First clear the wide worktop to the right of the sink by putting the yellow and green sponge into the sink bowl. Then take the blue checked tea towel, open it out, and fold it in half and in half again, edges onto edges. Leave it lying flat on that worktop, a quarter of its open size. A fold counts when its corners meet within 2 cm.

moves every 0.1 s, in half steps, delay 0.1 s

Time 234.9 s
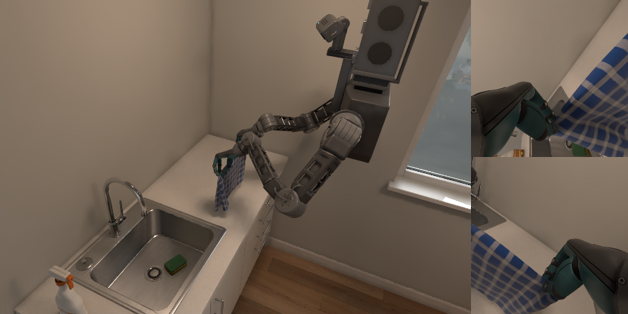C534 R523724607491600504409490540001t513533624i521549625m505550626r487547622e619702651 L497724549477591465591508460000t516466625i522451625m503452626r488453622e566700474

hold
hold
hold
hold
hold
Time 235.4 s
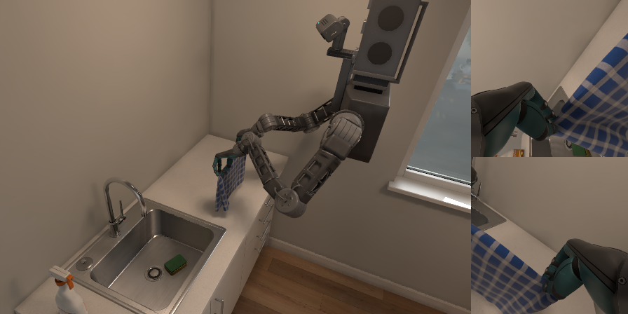C534 R523724607491600504409490540001t513533624i521549625m505550626r487547622e619702651 L497724549477591465591508460000t516466625i522451625m503452626r488453622e566700474

hold
hold
R523502494 L523502493498500499500
R548506486503500499500 L551504484497500497500
R574512477507500498500 L576510478495500494500
R586512474507500498500 L585512476494500494500
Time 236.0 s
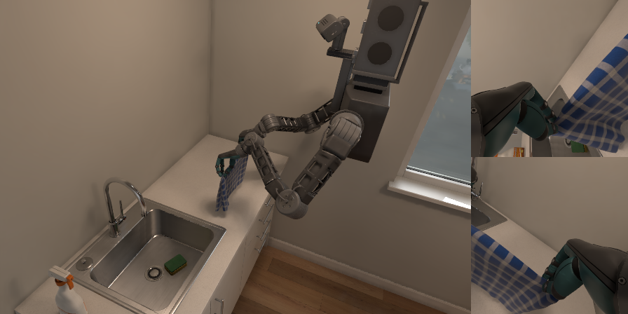C534 R530725605491600505409490540001t513533624i521549625m505550626r487547622e624705651 L504725547478591464592506460000t516466625i522451625m503452626r488453622e570701471

R592512472507500498500e541518509 L592514474494500492500
R592512472507500498500e539514508 L594512475494500492500
R592512472507502498500e541514504 L592512472492502491500
R592512472505502497500e540516500 L594514473492500491500
R592512472505500497500e539516497 L594514473494500494500
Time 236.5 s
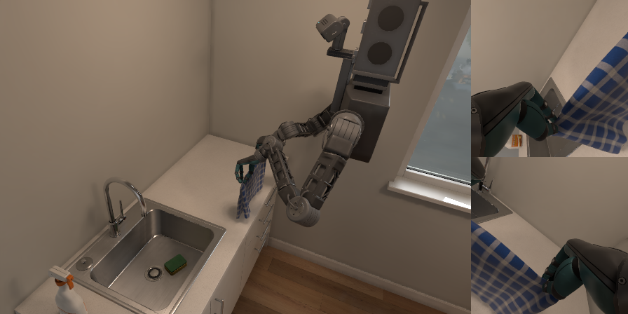C534 R554728598492599511409488540001t513533624i521549625m505550626r487547622e635709653 L529728540484590460591498459000t516466625i522451625m503452626r488453622e579701462

R592516474507500498500e537514497 L592516474494500494500
R583530476508500496500 L583530476494500494500
R569548480504500493500 L570548478
R549568484500500492500 L550570482e529488473
R531584489500502494500 L531586487499500502500
